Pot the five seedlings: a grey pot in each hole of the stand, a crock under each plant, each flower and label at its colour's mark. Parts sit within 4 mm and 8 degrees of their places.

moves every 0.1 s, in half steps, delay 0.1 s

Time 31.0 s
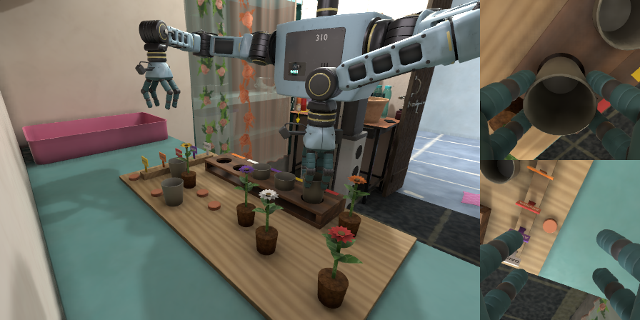C521 R434534463500600500408500539057t519463631i519537631m481537631r481463631e464484533 L546569382500600500514500599039t518528630i519473630m481472631r481528631e606485344

hold
hold
hold
hold
hold
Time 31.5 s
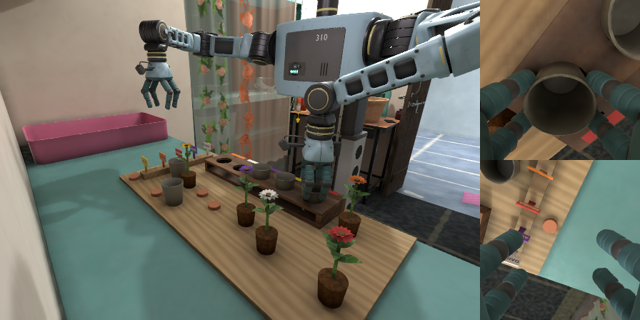C521 R434534463500600500408500539057t519463631i519537631m481537631r481463631e464484533 L547574382500600500514500599039t519528630i519473631m481471631r481529631e605486344

L503502500t500495499i500507499m500509498r500491498
Lt500498500i500502500m500503500r500497500
Lt500501500i500499500m500499500r500501500
Lt500503500i500497500m500497500r500503500
Lt500505500i500495500m500495500r500505500
Lt500506500i500493500m500494500r500506500
Lm500496500r500504500
hold
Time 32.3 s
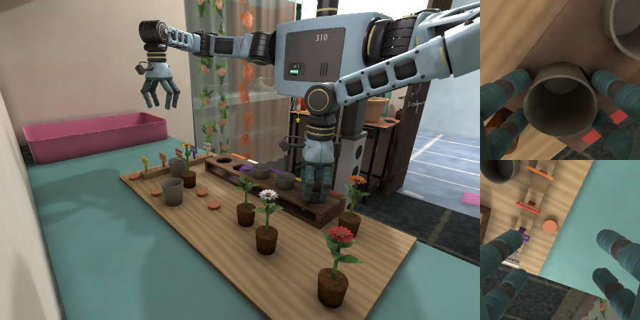C521 R434534463500600500408500539057t519463631i519537631m481537631r481463631e464484533 L547574382500600500514500599052t519534631i519466631m481465631r481534631e605487344

R505500496 L502494501
R512506474500504500500 L502468501e507480501
R522514446500510500500 L503438500
R531524410500516500500 L502406497
R541530382499522502500e464482403 L504388485500498500500t500502500i500498500m500498500r500502500
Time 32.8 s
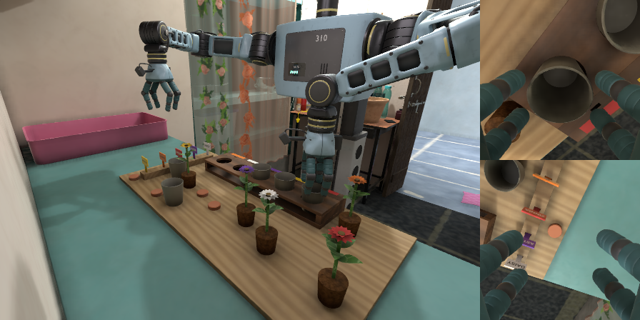C521 R437536456500600501410500543057t519463631i519537631m481537631r481463631e461483528 L547566382500600500514500599054t519535631i519465631m481465631r481535631e607483345

R547536364499524502500e464482383 L510388455500490500500
R550538357499526502500e471484371 L517398417500480500500
R550540354497526500500 L524418382500472500500
R550542354497528500500 L528432362501468498500
R550542354497528500500 L528444352500466497500
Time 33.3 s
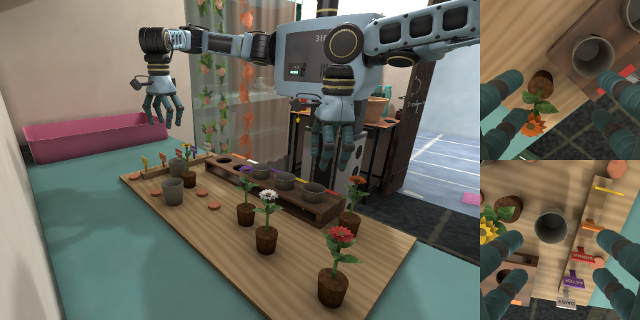C521 R446544426500600501419499559057t519463631i519537631m481537631r481463631e455481502 L550546365499600500500500600058t519537631i519463631m481463631r481536631e624480348

R550544357497526500500 L528450350500466497500
R547550362497526500500 L528454350498466499500e525498510
R544558372496524502500 L529456355498466499500
R534562405496518502500 L526462376497470500500
R524560440 L521470405497476500500
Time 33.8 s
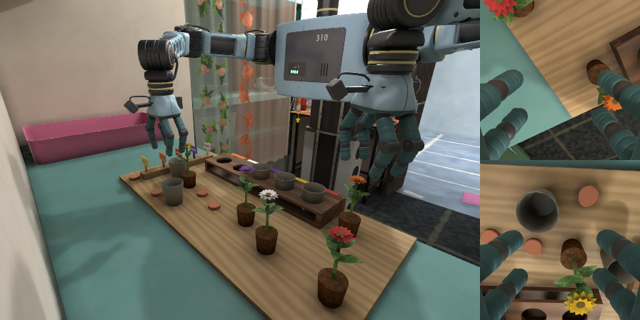C521 R455555399501600501431499573057t519463631i519537631m481537631r481463631e460486473 L555537335499600501477499597058t519537631i519463631m481463631r481536631e630480350

R511542473496506502500 L513480444
hold
R499508502
hold
hold
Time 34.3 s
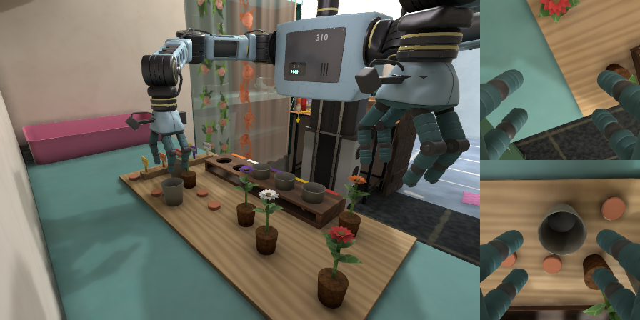C521 R456561395500600500433500574057t519463631i519537631m481537631r481463631e461489470 L557534327499600500471500596058t519537631i519463631m481463631r481536631e630480350

hold
hold
hold
R498498506 L498498506
hold
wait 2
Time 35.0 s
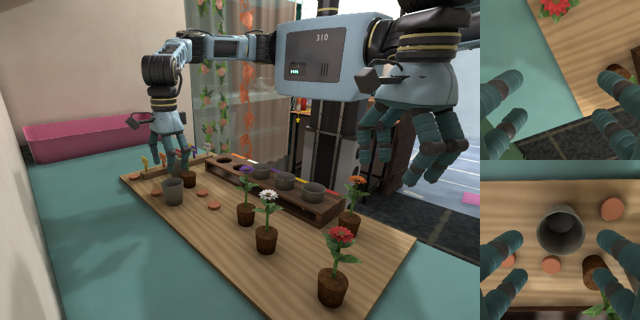C521 R456561395500600500433500574057t519463631i519537631m481537631r481463631e461489470 L556534327499600500471500596058t519537631i519463631m481463631r481536631e630480350

hold
R500522503
R498546503
R498564503
R498566503
R500560503500498500500
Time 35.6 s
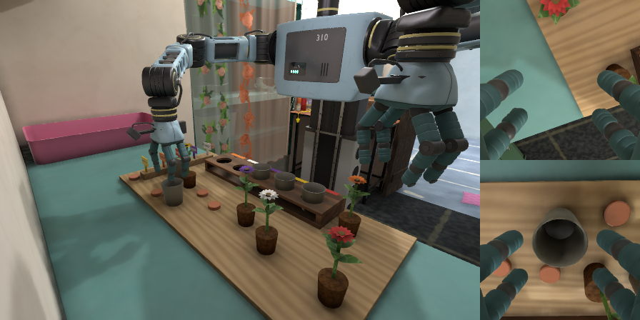C521 R456569395500600500433500574057t519463631i519537631m481537631r481463631e462493469 L556535327499600500471500596058t519537631i519463631m481463631r481536631e630480350

R502552504
R502532504 L500498503
R500516503
hold
Rt500506500i500494500m500494500r500506500
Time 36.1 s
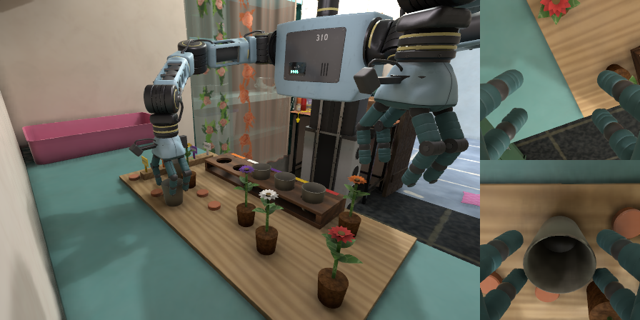C521 R456576395500600500432500574057t519463631i519537631m481537631r481463631e463496467 L556534327499600500471500596058t519537631i519463631m481463631r481536631e630480350

Rt500512500i500488500m500488500r500512500
Rt500506500i500495500m500495500r500505500
Rt500504499i500493499m500493499r500507499
Rt500506499i500490498m500489498r500511498
Rt500508498i500487497m500486497r500514497
hold
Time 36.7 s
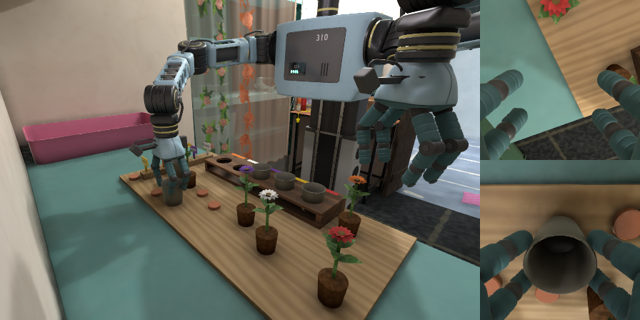C521 R456576395500600500432500574039t519472631i519528631m481528631r481472631e463496467 L556534327499600500471500596058t519537631i519463631m481463631r481536631e630480350

Rr500512497
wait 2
R500470503
R500436503
R500392503
R502364504
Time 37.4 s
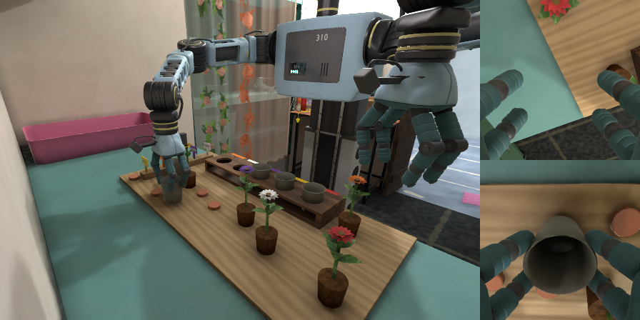C521 R456571395500600500432500574038t519473630i519527631m481528631r481472631e462492469 L556535327499600500471500596058t519537631i519463631m481463631r481536631e630480350

R513348513
R529350525
R559372548e488432549
R584402571e486442560
R608438589
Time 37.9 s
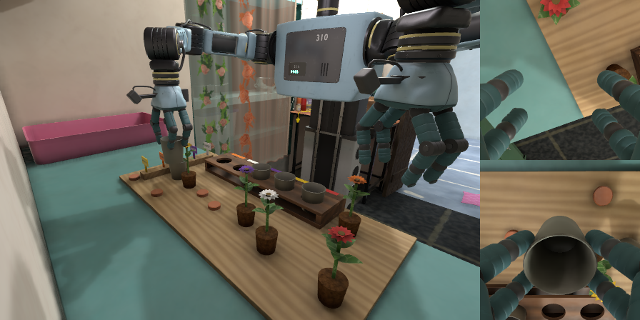C521 R461542399499600499432500574038t519473630i519527631m481528631r481473631e459478478 L556535327499600500471500596058t519537631i519463631m481463631r481536631e630480350

R621468599
R627488604
R627504604
R624526601e495500532
R614552594e497508518
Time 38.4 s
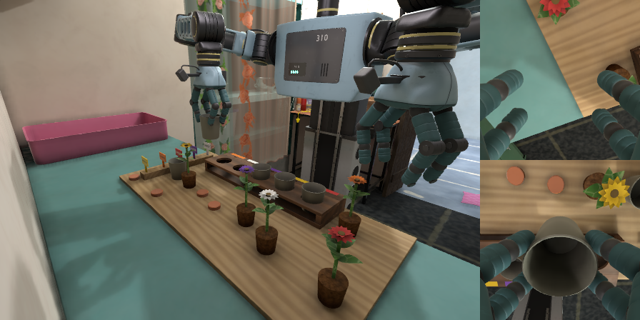C521 R486537419499600499432500574038t519473630i519527630m481527631r481473631e457475490 L556534327499600500471500596058t519537631i519463631m481463631r481536631e630480350

R594586575
R567612554
R538614532
R518596516
R507558508
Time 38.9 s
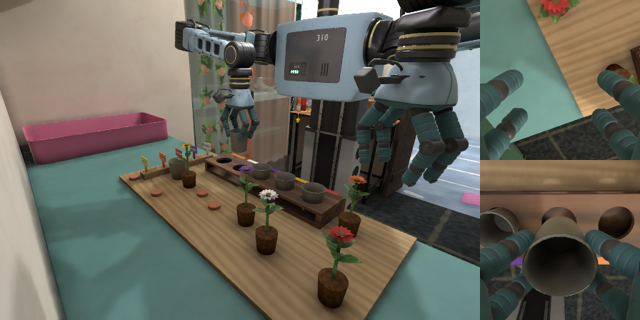C521 R502556431500600500433499574038t519473630i519527630m481527631r481473631e456482489 L556534327499600500471500596058t519537631i519463631m481463631r481536631e630480350

hold
hold
R500500503
R500500503
hold
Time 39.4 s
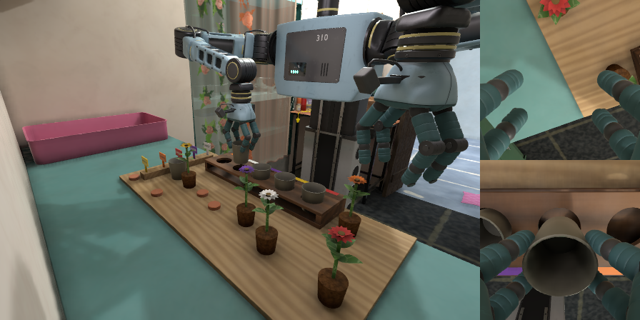C521 R502561431500600500432500574038t519473630i519527630m481527631r481473631e456484488 L556534327499600500471500596058t519537631i519463631m481463631r481536631e630480350

R500508503
R502524504496500502500
R502540504
R502552504
R502556504
R500554503e503522487
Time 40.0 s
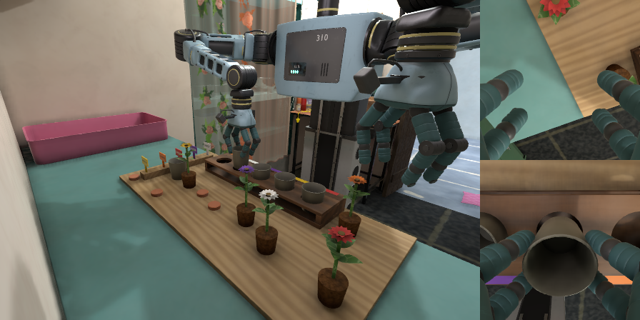C521 R502568432499600499432500574038t519473630i519527630m481527631r481473631e456488487 L556534327499600500471500596058t519537631i519463631m481463631r481536631e630480350

R500542503
hold
R500508503
hold
hold
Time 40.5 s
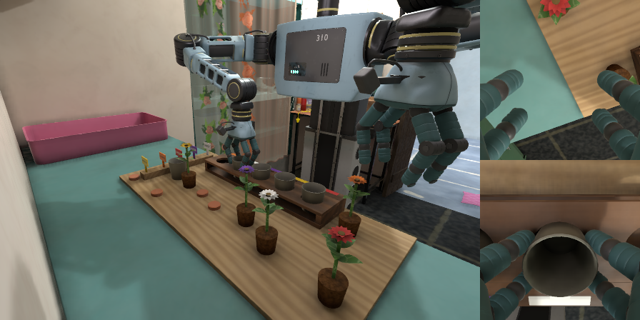C521 R502574432499600499432500574038t519473630i519527630m481527631r481473630e456490486 L556534327499600500471500596058t519537631i519463631m481463631r481536631e630480350

Rt500503500i500495499m500495499r500505499
Rt499500500i500501500m500501500r500501500
Rt500498500i500502500m500502500r500498500
Rt500496500i500504500m500504500r500496500
Rt500493500i500506500m500506500r500493500
Rt500493500i500507500m500507500r500493500
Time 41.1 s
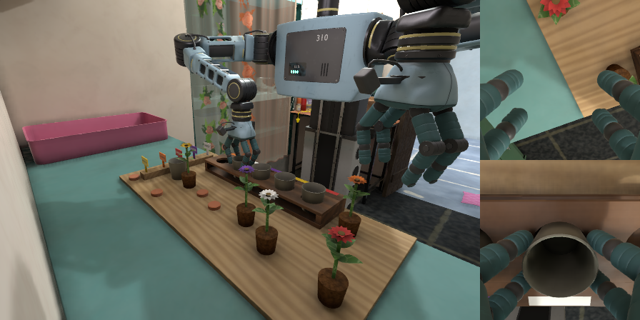C521 R502575432499600499432500574043t519470630i519530630m481530631r481470631e456490486 L556535327499600500471500596058t519537631i519463631m481463631r481536631e630480350

Rt500496500i500505500m500504500r500496500
hold
R500482503t500500501
R499450502i500500501
R498408503
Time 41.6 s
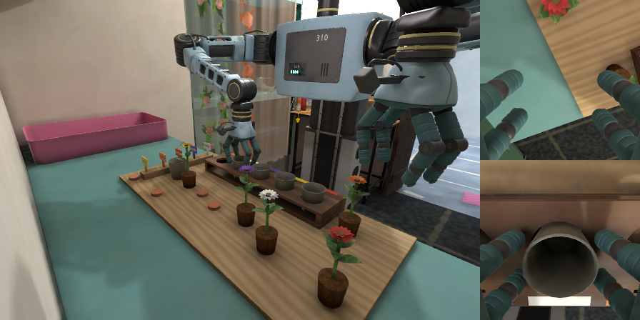C521 R502573432499600499432501574054t519465631i519535630m481535631r481465631e456489486 L556534327499600500471500596058t519537631i519463631m481463631r481536631e630480350

R496372502500502500500
R482364504500514500500t500498500i500502500m500502501r500498501
R455378506501534498500
R427408509503556500500e500460566
R404440509503572500500m500501500r500499500e500474568
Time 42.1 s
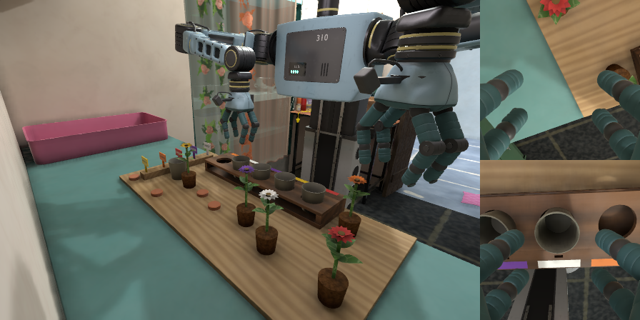C521 R498549432499600498441501581057t519463631i519537631m481536631r481464631e455479496 L556534327499600500471500596058t519537631i519463631m481463631r481536631e630480350

R394466509503580500500
R390484511501584498500
R389492510501586498500
R387498511500586500500
R387506511502588501500
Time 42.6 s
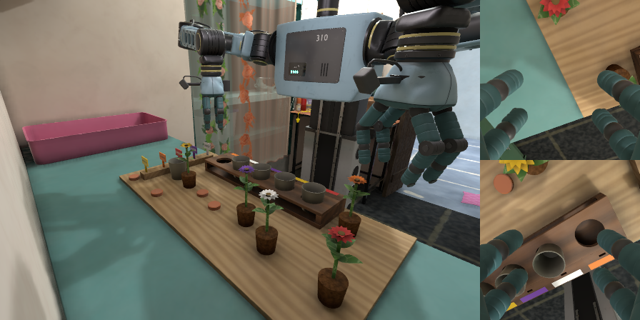C521 R476543433500600499495501600058t519463631i519537631m481537631r481463631e456478508 L556534327499600500471500596058t519537631i519463631m481463631r481536631e630480350

R387514511502588501500
R393534511502584501500
R400560511502576501500e498516499
R423580508502560501500
R452586506500538503500
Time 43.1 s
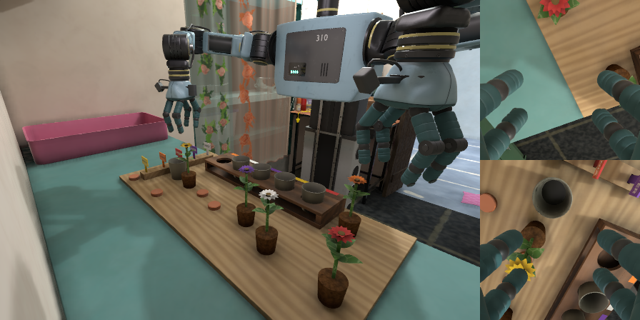C521 R454550435501600500551499586058t519463631i519537631m481537631r481463631e456482510 L556534328499600500471500596058t519537631i519463631m481463631r481536631e630480350

R479570504
R495544504
hold
hold
hold
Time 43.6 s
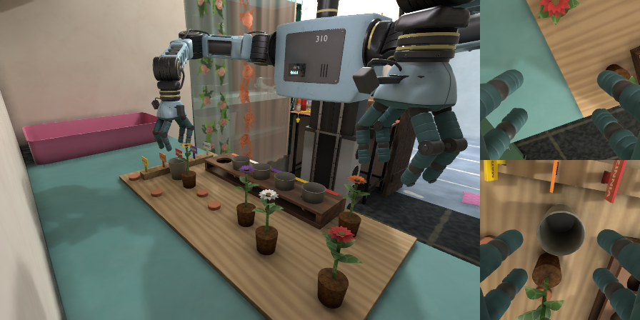C521 R449560436500600501561500579058t519463631i519537631m481537631r481463631e455485509 L556534328499600500471500596058t519537631i519463631m481463631r481536631e630480350

R500500503
hold
R500512503
R502534501
R503554500
R504566501498500499500
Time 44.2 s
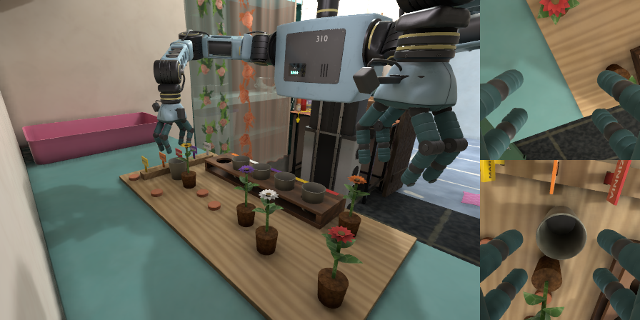C521 R449565436500600501561500579058t519463631i519537631m481537631r481463631e455486508 L556534328499600500471500596058t519537631i519463631m481463631r481536631e630480350

R504564501
R503558502
R502542501
R502524501
hold
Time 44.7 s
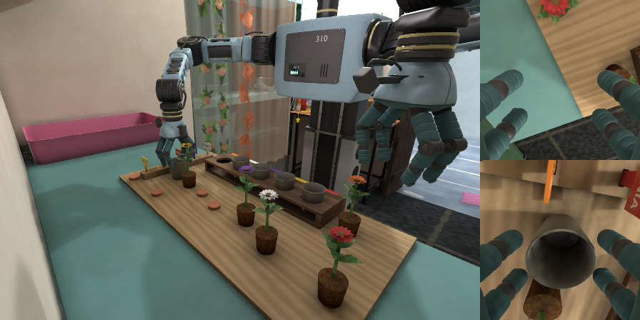C521 R450576435501600500561500579058t519463631i519537631m481537631r481463631e455490506 L556534328499600500471500596058t519537631i519463631m481463631r481536631e630480350

hold
Rt500512500i500488500m500488500r500512500
hold
Ri500488500m500489500r500511500
Rt500503499i500495499m500494499r500505499
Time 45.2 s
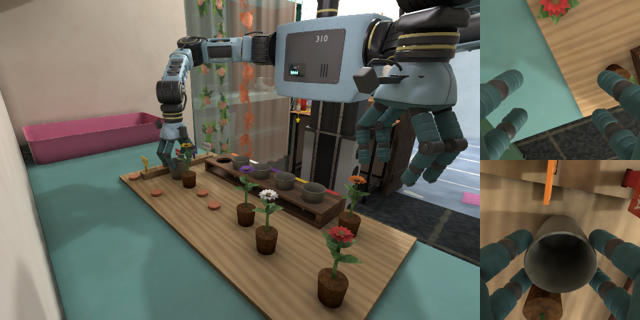C521 R450576435500600500561500579041t519472632i519529631m481529632r481472631e455491506 L556534328499600500471500596058t519537631i519463631m481463631r481536631e630480350

Rt500506498i500491498m500490498r500508498
Rt500508497i500487496m500486496r500512496
Rt500507498i500489497m500489497r500510497
Rt499505499i500492498m500492498r500507498
Rt499506499i500491498m500491498r500508498
Rt499507499i500490498m500489498r500510498
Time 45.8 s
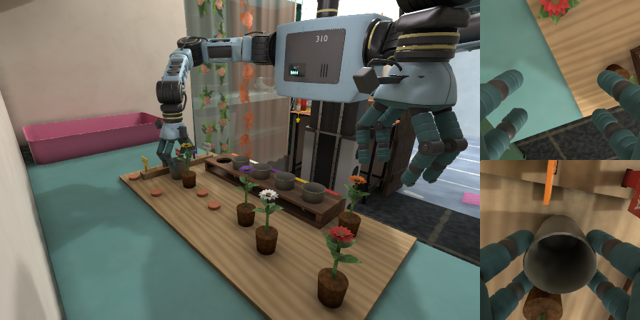C521 R450576435500600500561500579040t519472631i519528631m481528631r481472631e455491506 L556534328499600500471500596058t519537631i519463631m481463631r481536631e630480350

Rt500508498i500488497m500488497r500511497
hold
R500494503
R500468503r500511498
R500436503
R508396503
R519374508e506452525
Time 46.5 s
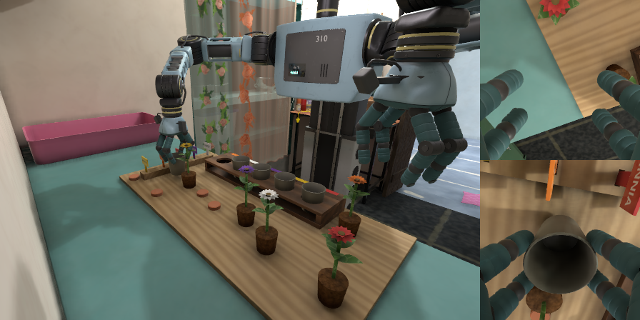C521 R450568436500600499561500579039t519472630i519528631m481528631r481473631e455488508 L556534327499600500471500596058t519537631i519463631m481463631r481536631e630480350

R552386518 Le496490499
R586416529
R622454542
R642482549
R648510551
